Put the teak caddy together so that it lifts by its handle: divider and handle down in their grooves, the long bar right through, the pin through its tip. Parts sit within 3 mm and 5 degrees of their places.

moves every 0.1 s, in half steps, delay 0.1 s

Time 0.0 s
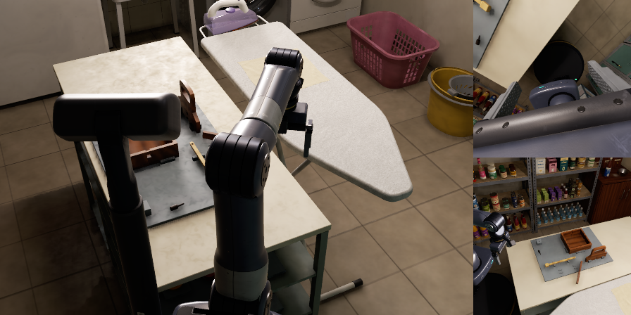C540 R520713511500600500598500483110e495653431

hold
R500494500
R500482500e500482500
R502468499e500464500
R502454499e500456500
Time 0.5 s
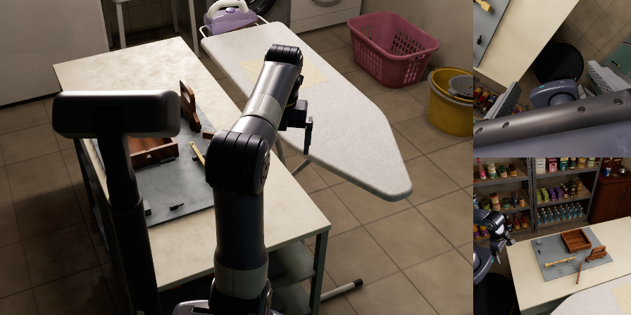C540 R520709511500600500599500483110e495649431

R502446499e500458500
R500448500e500458500
R500458500e500460500
R500462500e500460500
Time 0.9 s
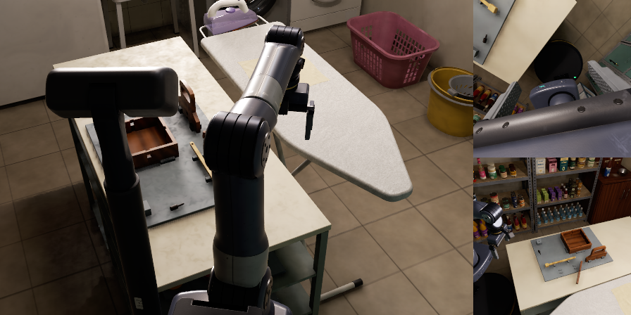C540 R520697512500600500599500483110e495640431

R502464499e500460500
R502464499e500460500
R502472499e500460500
hold
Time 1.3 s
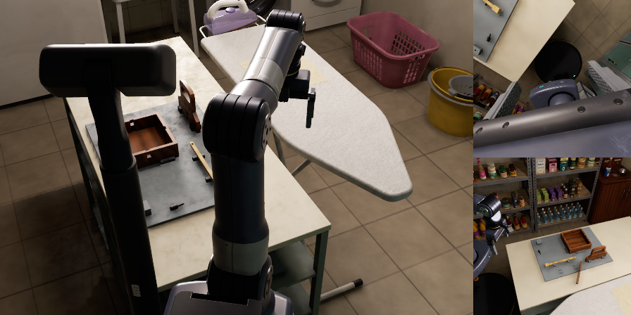C540 R520690511500600500599500483110e495631431

hold
hold
hold
hold
B499501500
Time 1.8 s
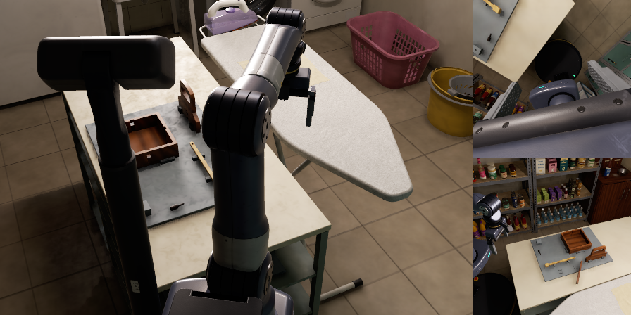C540 R520691511500600500599500483110e495630431

B494505496
B485513490
B474522483
B465530477
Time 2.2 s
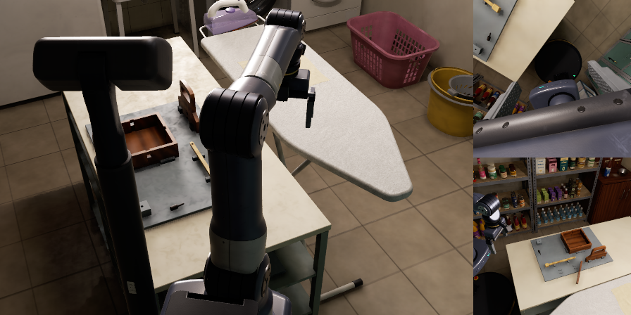C540 R517691506500600500598500480110e490630425

B459536472
B456539470
B456540470
B459537472
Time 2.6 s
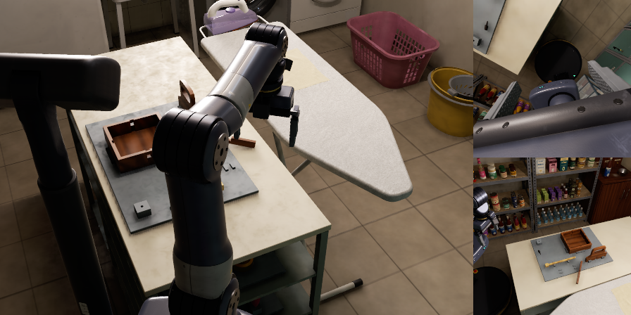C540 R506690490500600500596500472110e471630411

B463533475
B471525480
R503500501 B481517487
B492508494
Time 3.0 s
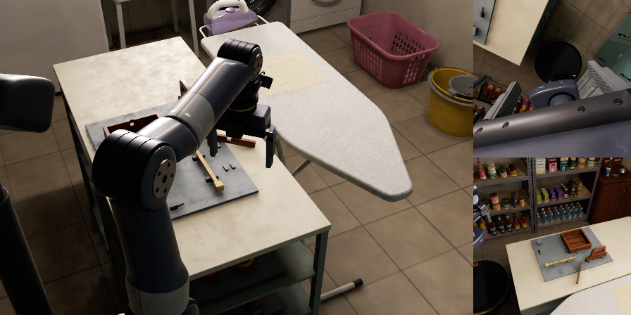C540 R495690476500600500594500466110e457630401

B497507496
B496515493
B492527487
B489539481
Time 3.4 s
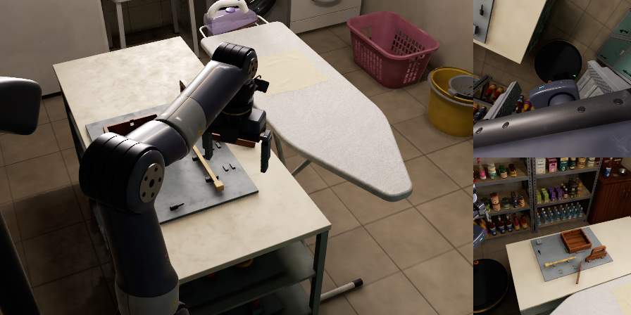C540 R491691475500600500593500463110e450630401

B487548477
B485554474
B484559471
B484561470
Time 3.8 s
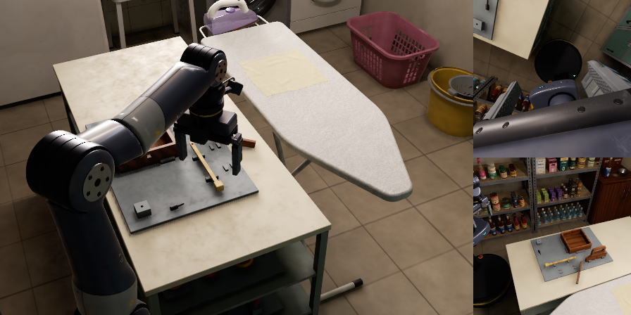C540 R473690474500600500590500456110e427630404

B485559471
B485557472
B486550475
B488542479
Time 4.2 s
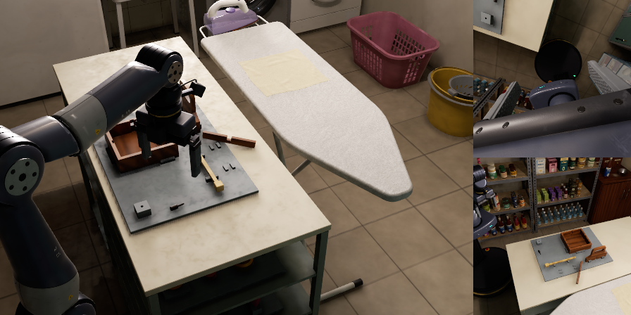C540 R454690475500600500586500449110e403630408

B491532484
B494521490
B498509496
hold
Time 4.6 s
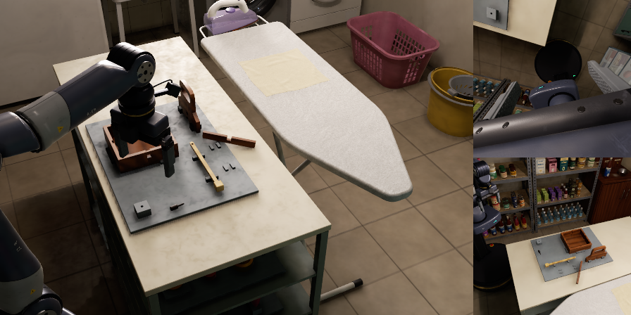C540 R447690476500600500584500446110e394630411

hold
hold
hold
hold
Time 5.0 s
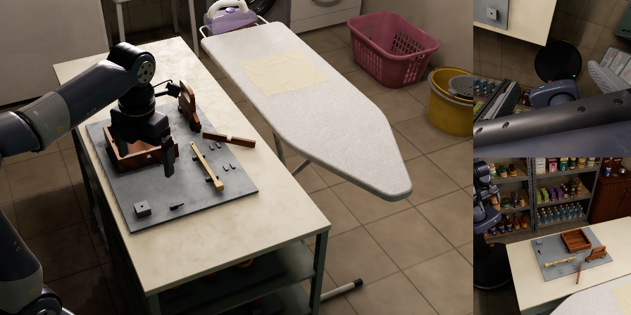C540 R448690476500600500584500446110e394630411

hold
B500501499
B501505498
B503511495
B505517492
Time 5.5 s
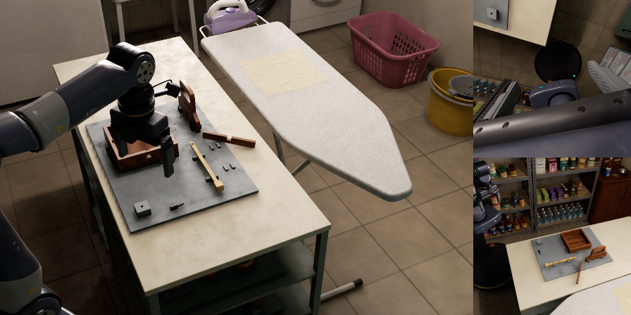C540 R447690476500600500584500445110e392630413

B507523489
B508529486
B510534484
B512540482
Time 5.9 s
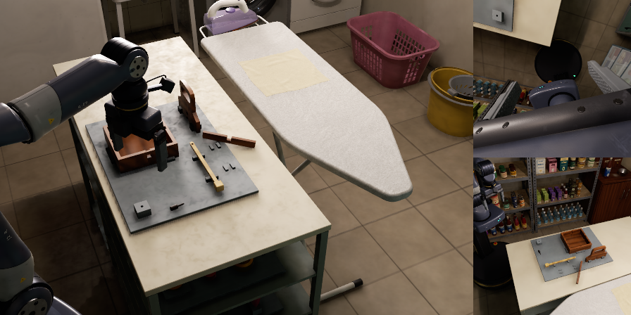C540 R443690483500600500582500442110e385630422

B513544479
B514549476
B516553475
B517556474
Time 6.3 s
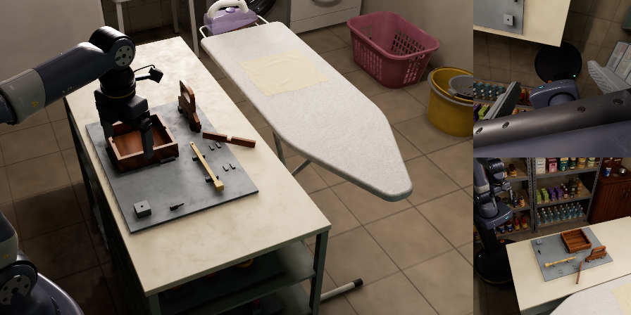C540 R433690497500600500577500436110e372630439

B518559472
B519562470
B520566469
B520567468
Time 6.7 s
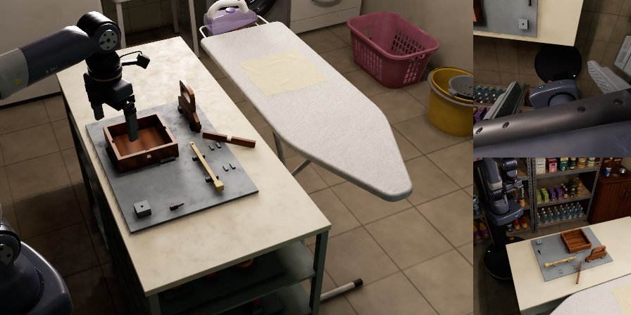C540 R425690512500600500572500430110e358630462

B521569467
B521569468
B521570467
B521568467
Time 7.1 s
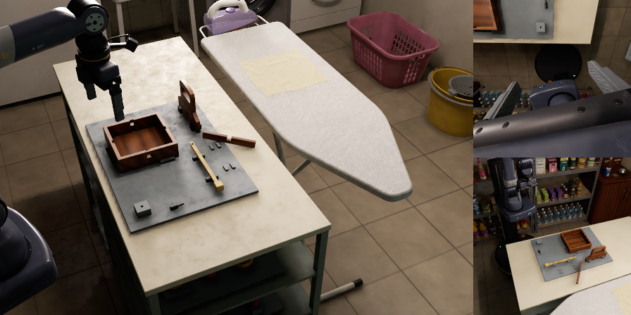C540 R416690532500600500564500424110e344630490

B520567468
B520567468
B520566469
B519562470
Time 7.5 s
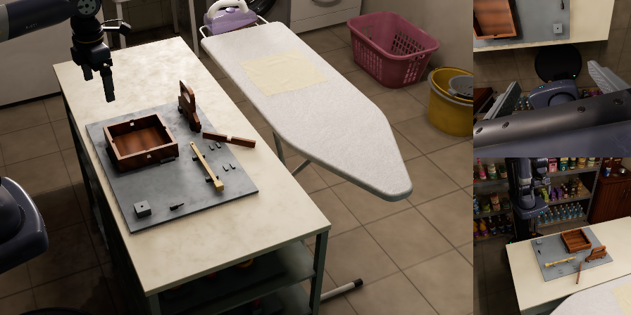C540 R409690555500600500556500417110e334630517

B518560471
B517556474
B516553475
B514548477
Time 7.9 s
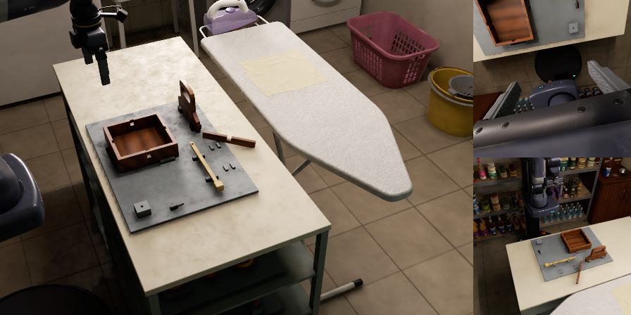C540 R405690571500600500549500413110e327630541

B513544479
B511539482
B510534484
B508528487
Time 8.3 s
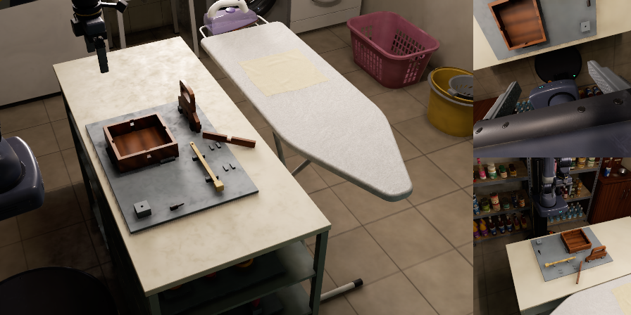C540 R404690584500600500544500410110e324630558

B506522489
B504516492
B503511495
hold
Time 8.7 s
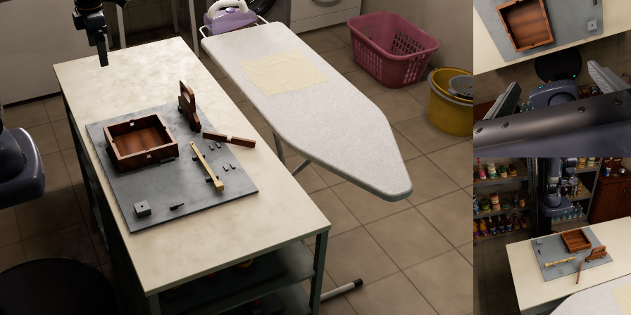C540 R403690591500600500541500409110e322630565

hold
hold
hold
hold
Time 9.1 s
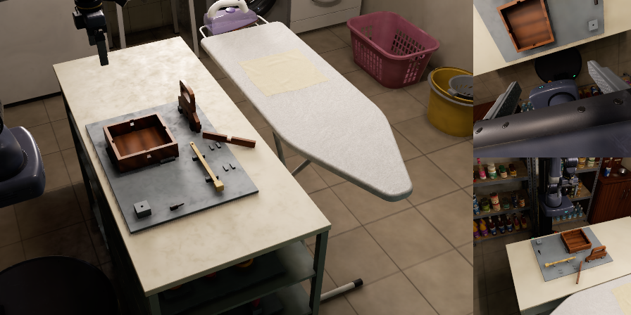C540 R403690591500600500541500409110e322630566

R518514505499486498460
R538532513497472495460
R555548518494460494460
R564556520493452493460
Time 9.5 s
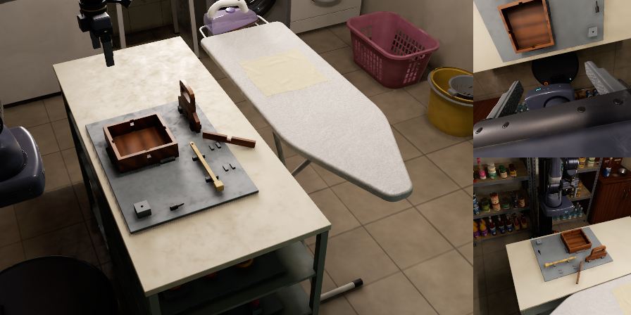C540 R408695593502600498554497416093e329631568

R568558522493450493460
R570556523491448494460
R571556525490448492465
R570556526490448492500
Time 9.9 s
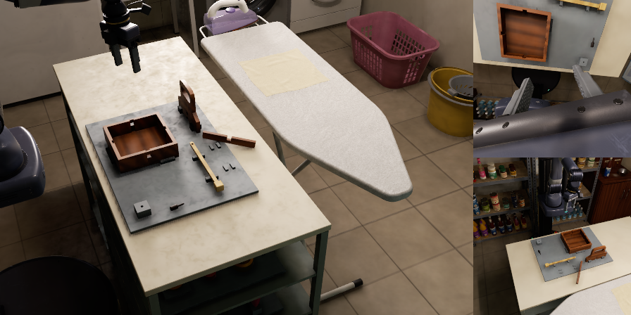C540 R424708598508599494582490443057e343633573

R569554524491448494500
R569556521489448495500
R568556522487448494500
R567556525487448494500
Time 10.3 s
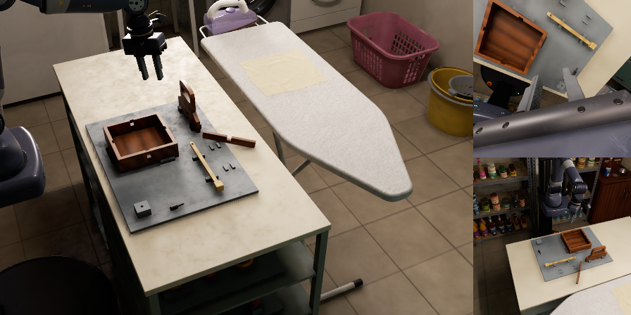C540 R439721603515598490597484480036e357638580

R566556524488448496500
R565554522488448496500
R565552522485448496500
R565550522485448496500
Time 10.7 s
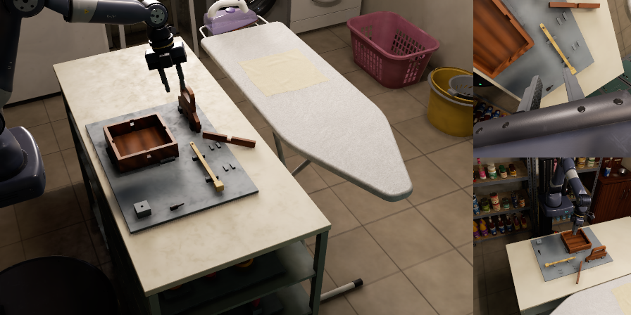C540 R454733609521597487596481521036e370647586

R565550522483450497500
R564550520483450497500
R565554522483450497500
R563552523484450498500
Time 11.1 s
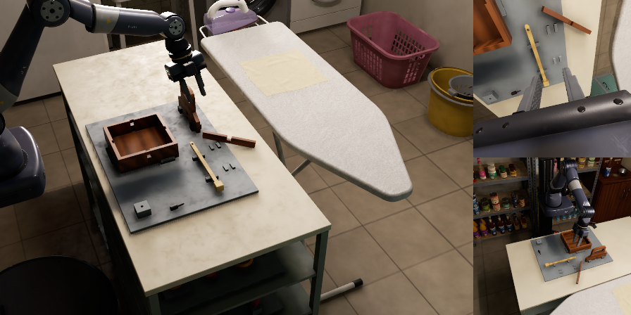C540 R468745614528595485580485558036e382657592

R563554523482450498500
R563554523482450498500
R561554524482450498500
R561552524480450499500
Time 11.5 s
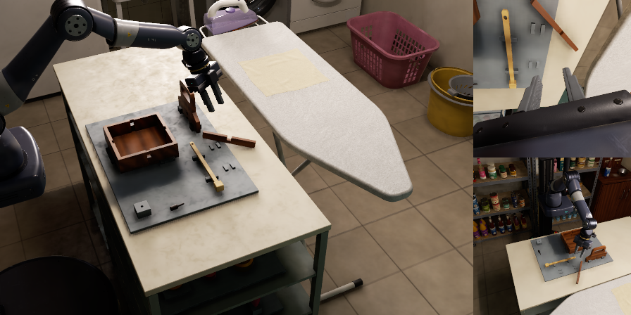C540 R482757619535592484553495585036e392672597

R560548522482454498500
R554544517484460498500
R538538511489472498500
R521528506494486499500
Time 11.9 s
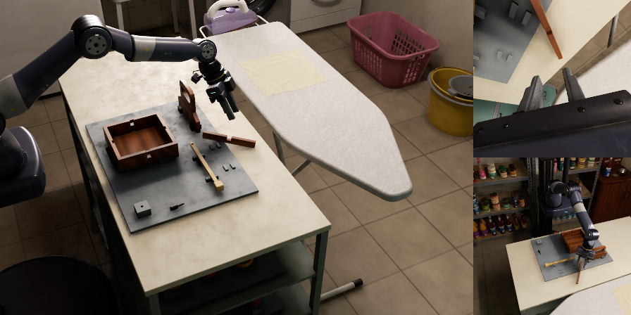C540 R495768624540590484523507597036e399687600

R508514504499494498500
hold
hold
hold
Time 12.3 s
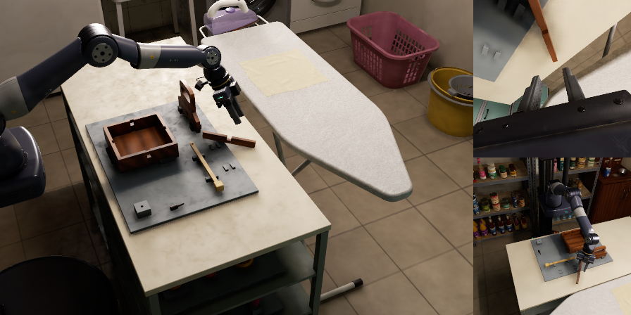C540 R497771625541590484519509598036e400689601

hold
hold
R498496497
hold
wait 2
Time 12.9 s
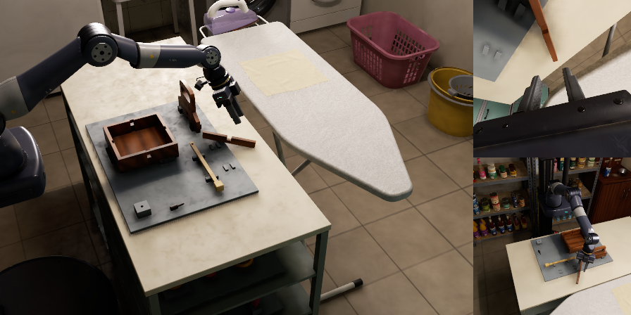C540 R496771625542590484519508598036e400689601

R494522499
R492548498498500501500
R492566498
R492572498
R492568498500498500500
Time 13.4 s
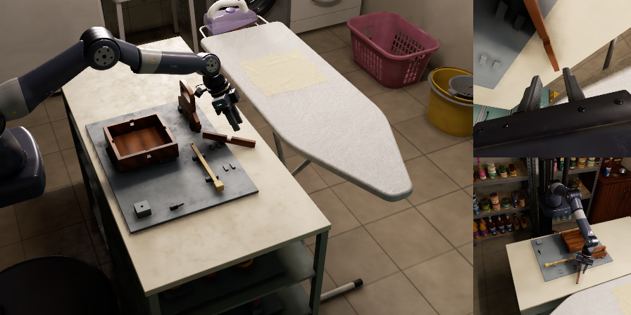C540 R495782625541590483519509598036e402695602

R493560497
R495544496
R498528497
R499512498
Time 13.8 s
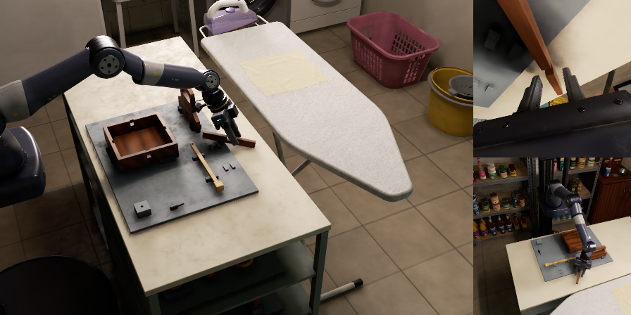C540 R494794624541590484518510598036e403701603

hold
hold
R499498498500500500464
hold
hold
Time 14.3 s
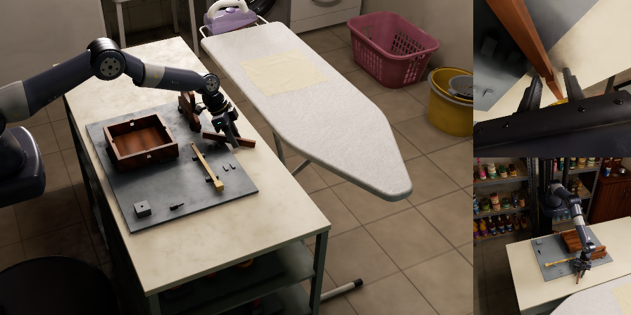C540 R494795624541590484518510598029e403701603

hold
hold
hold
R499492498
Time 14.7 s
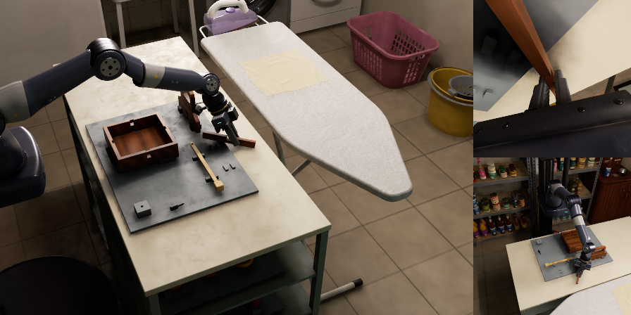C540 R494795624541590484518510598011e403701603

R497470499
R498442501
R500412500
R494396499501502502500
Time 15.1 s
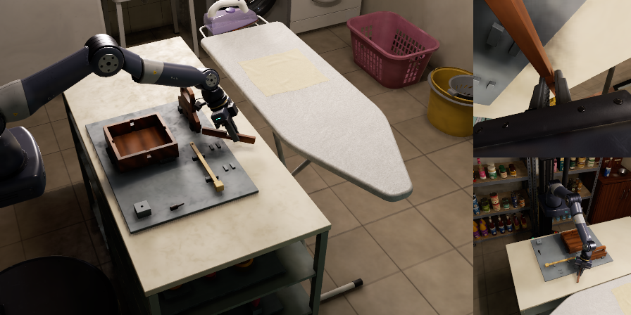C540 R494787625541590484518510598011e401694602

R464408493502514503500
R429434487503526505500
R401466484502536506500
R385490482500542507500
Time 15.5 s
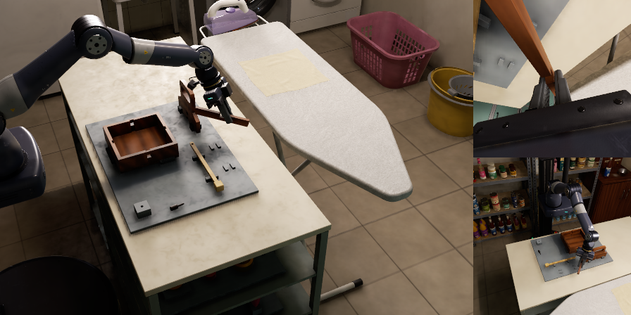C540 R484769623537591480531508595011e393676601

R379500484499544506500
R379502484498544501500
R379504484496544501500
R381504483494544499500
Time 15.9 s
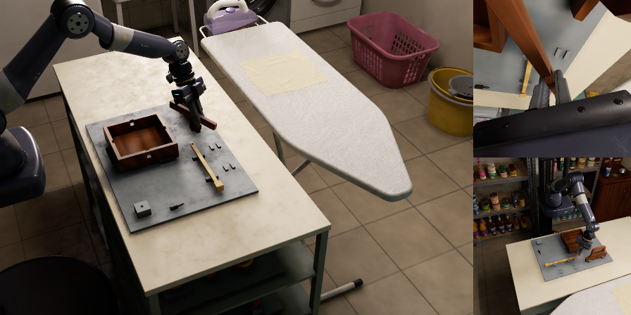C540 R458769620527591470559509580011e383664603

R382502482492544496500
R383502479490542492500
R386500480489540491500
R392502482491536489500
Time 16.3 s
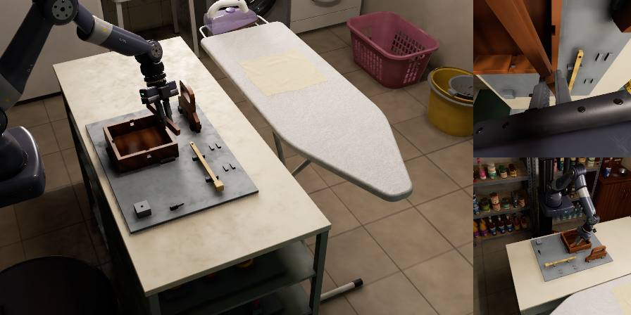C540 R430770616519587455584510554011e373657605

R418518485492528491500
R449536488494518494500
R475540495
R489532498500504500500
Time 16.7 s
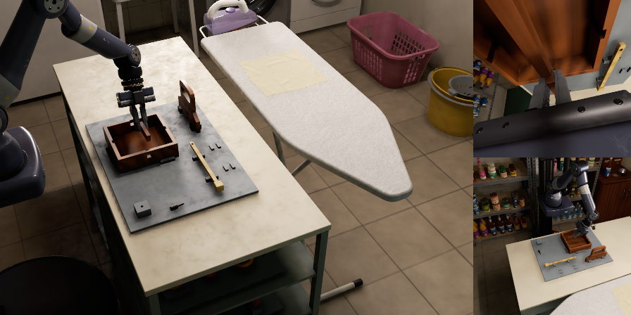C540 R418776613516584449591507541011e371658610

R496516498
R499504498502500499500
hold
R499498498
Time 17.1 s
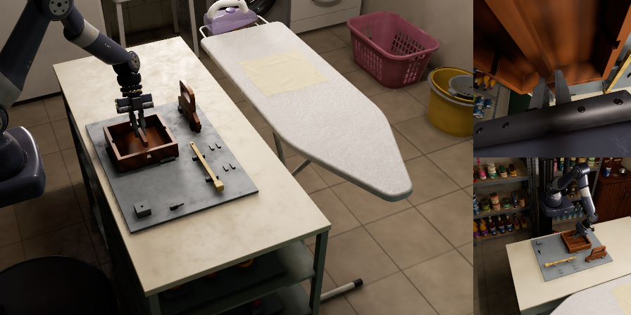C540 R418778613516585449591507540011e372659610

hold
R501502494
R502506492
R500508493
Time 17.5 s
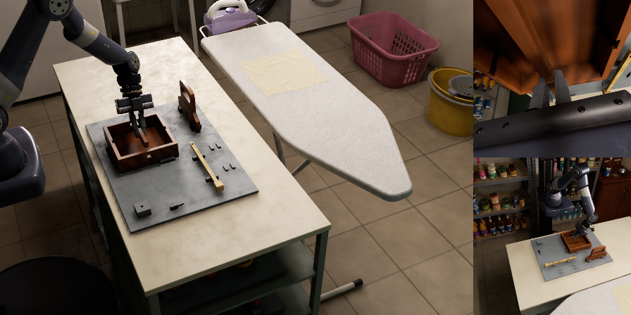C540 R418779613516585449591507540011e372660610

R498506497
R499504498
R500502500
R502502499501498502500
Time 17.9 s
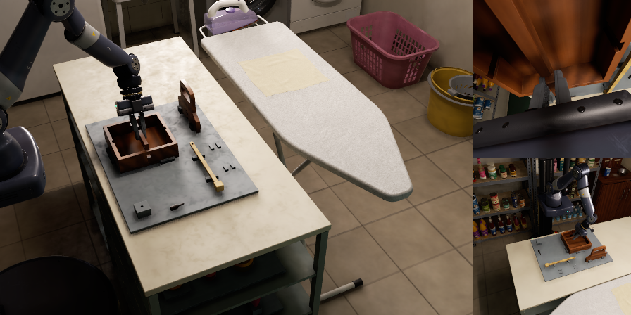C540 R418780613516584449591507540011e373660611

R503504498
R502508499503500498500
R499510498503500493500
R496512498503500493500
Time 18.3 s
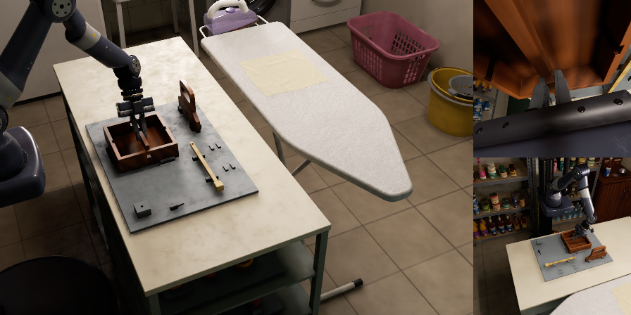C540 R418782613518585450591504541011e373661611

R496516498503500493500
R498524497503500493500
R498530494
R498530497
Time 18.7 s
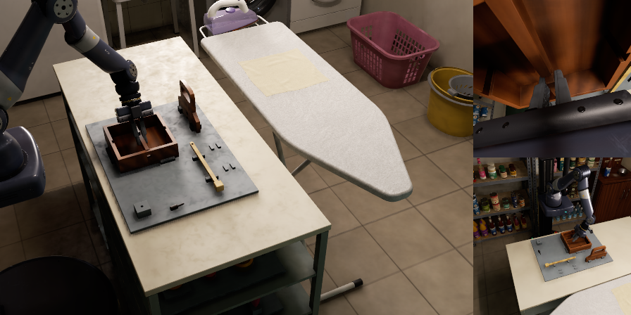C540 R418788612521585452591500541011e375663613

R497526499
R497518499
R496512498
R498506497
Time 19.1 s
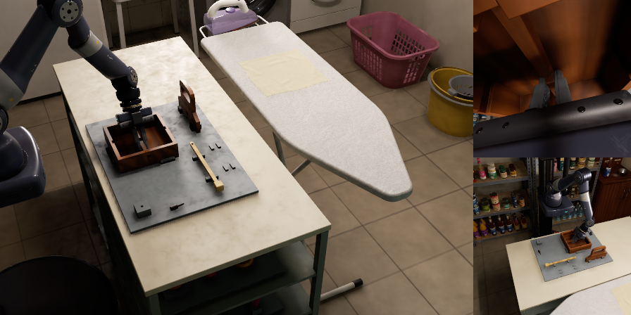C540 R418791613521585452591500541011e376667614

hold
hold
R499504498500500500527
hold
hold
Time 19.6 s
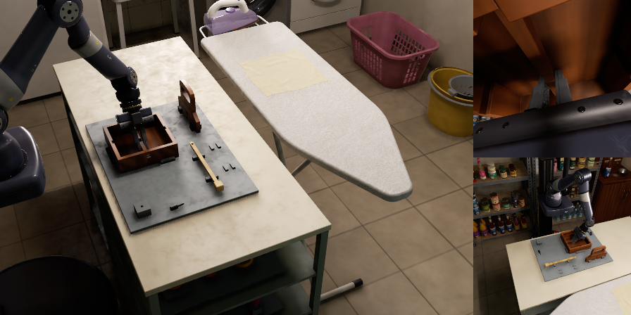C540 R417791613521585451591500541026e376667615

hold
R503504498
hold
R503490498
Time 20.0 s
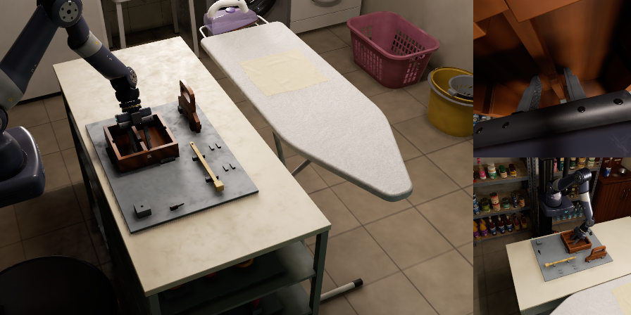C540 R418791613522585451591500541038e376667615

R502464499
R508436509504502502500
R522422529507506503500
R538422549511508505500
